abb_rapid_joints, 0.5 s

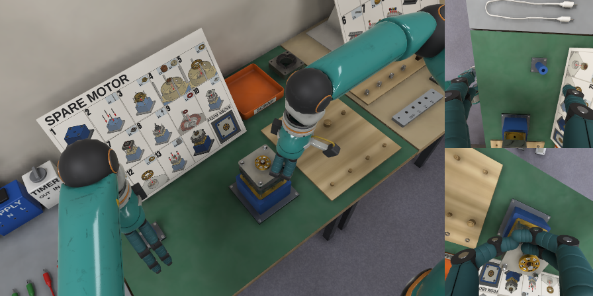R joints 127 59 -73 108 103 -91 -26, 480 -73 127, 9 6 -99, -24 97 3, 0, tips 0 -8 130, 12 -1 127, -12 10 133. L joints 132 64 -82 73 -73 101 25, 596 225 172, -1 0 -100, 97 -25 -1, 126, tips 0 76 146, 12 -74 147, -12 -74 147. Torso joints 356. Base. Camera 277 262 778, 44 -36 -82, -75 -65 -11
T_ROB_R: MoveAbsJ [127.4,59.0,-72.6,107.7,103.4,-91.1,-25.7], vmax, fine, tool0;
T_ROB_R: g_MoveTo 0.0;
T_ROB_R: Set_thumb [0.0,-8.5,129.9];
T_ROB_R: Set_index [11.5,-0.7,127.4];
T_ROB_R: Set_middle [-11.5,9.9,132.7];
T_ROB_L: MoveAbsJ [132.1,63.9,-82.3,73.5,-73.0,100.8,25.2], vmax, fine, tool0;
T_ROB_L: g_MoveTo 126.1;
T_ROB_L: Set_thumb [0.0,75.7,145.8];
T_ROB_L: Set_index [11.5,-74.1,146.6];
T_ROB_L: Set_middle [-11.5,-73.9,146.6];
Set_torso [355.7];
Set_base [0.0,0.0,0.0];

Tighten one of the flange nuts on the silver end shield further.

T_ROB_R: MoveAbsJ [127.5,58.8,-72.7,107.8,103.5,-91.1,-25.7], vmax, fine, tool0;
T_ROB_R: g_MoveTo 6.6;
T_ROB_R: Set_thumb [0.0,-12.5,129.1];
T_ROB_R: Set_index [11.5,9.7,129.3];
T_ROB_R: Set_middle [-11.5,12.0,131.5];
T_ROB_L: g_MoveTo 125.8;
T_ROB_L: Set_thumb [0.0,75.6,145.9];
T_ROB_L: Set_index [11.5,-74.0,146.7];
T_ROB_L: Set_middle [-11.5,-73.8,146.7];
